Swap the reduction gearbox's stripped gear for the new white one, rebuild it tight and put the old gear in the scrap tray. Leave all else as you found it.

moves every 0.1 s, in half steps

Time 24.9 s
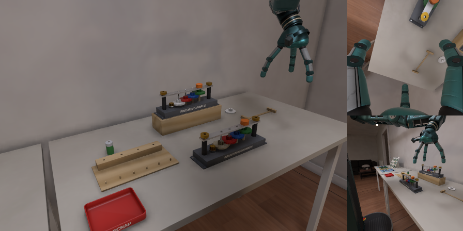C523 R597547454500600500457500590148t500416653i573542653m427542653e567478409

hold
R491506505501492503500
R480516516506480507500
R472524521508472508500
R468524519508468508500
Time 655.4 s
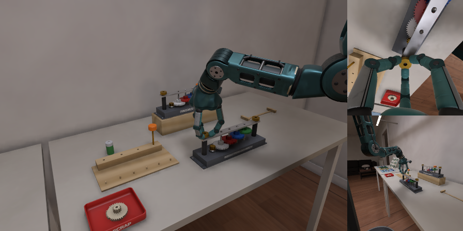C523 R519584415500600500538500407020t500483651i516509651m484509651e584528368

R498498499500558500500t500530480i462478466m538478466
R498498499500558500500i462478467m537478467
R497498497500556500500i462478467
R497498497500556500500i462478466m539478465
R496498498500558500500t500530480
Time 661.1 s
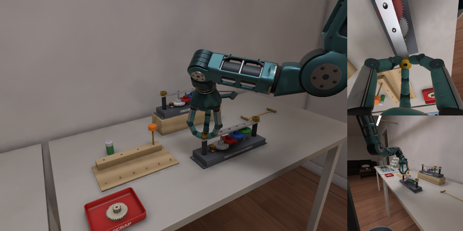C523 R519584415500600500465500406019t500483650i515509651m484509651e574526371

R496498498500558500500
R496496498500556500500
R496496498500556500500
R496498498498556499500
R496498498498544499500
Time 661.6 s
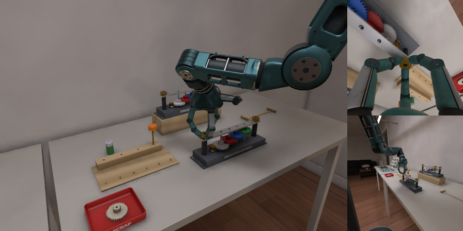C523 R519584415500600500423500436019t500483650i515509651m484509651e566524375

R496496498500522500500
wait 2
Rt500524486i469483476m533481475
Rt500509496i488493494m513493494
Rt500499500i500500501m500500501
R496498500t500499500i501500500m499500500
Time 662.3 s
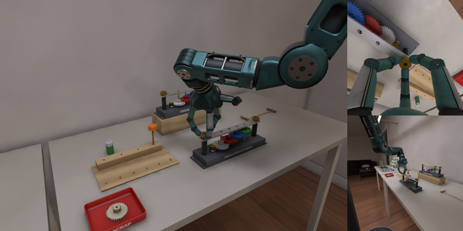C523 R519584415500600500420500440023t500481651i517510652m482510652e564523376

Rt500499499i501500499m499501499
Rt500499499i501501499m499501499
Rt500499499m498501499
hold
R500500500500494500500i500500499
R501500498500464500500
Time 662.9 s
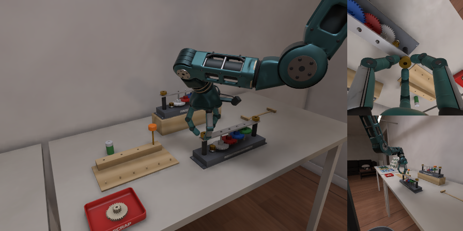C523 R518584415500600500423500436028t500478651i519511651m480511651e564523376

R501500498500430500500
R501500498500412500500
R500500500500408500500t500501500
R502500501500410500500
R502500501500410500500t500501500
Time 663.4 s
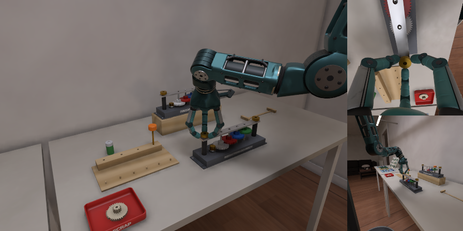C523 R518584415501600499494499400028t500478651i519511650m480512651e576527371

R500500500502412501500
R500502500502412501500
R502500501499410502500
R502500501499416502500i499500501
R499500502502448501500
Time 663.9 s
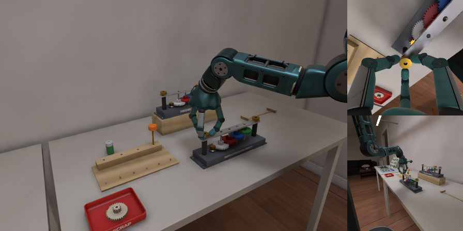C523 R518584415500600500566500425028t500479651i519511651m480512651e586529367

R499500502502482501500
hold
Rt500499502i499500501m499500502
Rt500501502i497498501m501499502
Rt500502501i501501500m502499501
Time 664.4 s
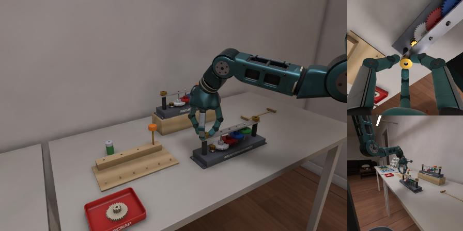C523 R518584415500600501569501427027t500479652i519511653m480512653e586529367

Rt500504500m504498500
Rt500503499i495497498m504498498
Rt500513494i481489491m516491491
Rt500515492i478487488m520489488
Rt500517491i477486486m522487487
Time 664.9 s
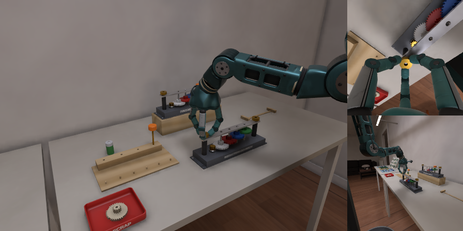C523 R518584415500600500569500427021t500482651i517510652m483510651e586529367

R501498498500504500500t500520489i474485483m524486484
R501498498500522500500t500521488i472484481m526485482
R501500498498544499500
R501498498500554500500t500524486i469482477m529483479
R501498498500558500500t500526484i466480473m532481475
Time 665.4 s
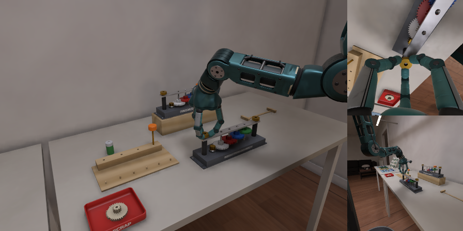C523 R518584415500600500547500412020t500483651i516509651m484509651e584528368

R500498496500558500500t500528482i464479470m534480472
R500498496500558500500m534480472
R500498496500558500500
R500498496500556500500
R500498496500556500500
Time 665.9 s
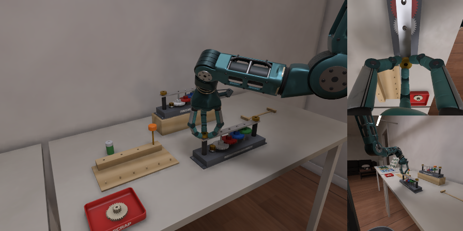C523 R519584415500600500491500400020t500483651i516509651m484509651e578527370

R497498497500558500500
R497498497500558500500
R498498495500558500500
R497498497500556500500
R495498496500556500500
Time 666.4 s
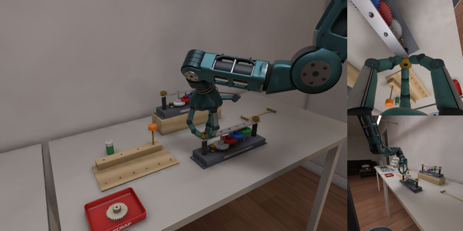C523 R519584415500600500442500418019t500483651i516509651m484509651e570525373

R495498496500558500500
R495496496498554499500
R495496496498534499500m534479472
Rm534479472
Rm534479472
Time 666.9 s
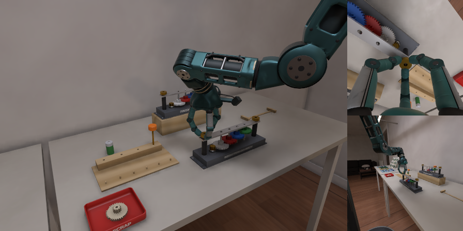C523 R519584415501600500420501440019t500483651i516509651m484509651e564523376

Rm534479472
Rt500522488i472484480m527483481
Rt500508497i489494495m510494495
Rt500499500i501500500m500500501
Rt500499500m499500500
R496498498t500499499i501501499m499501499
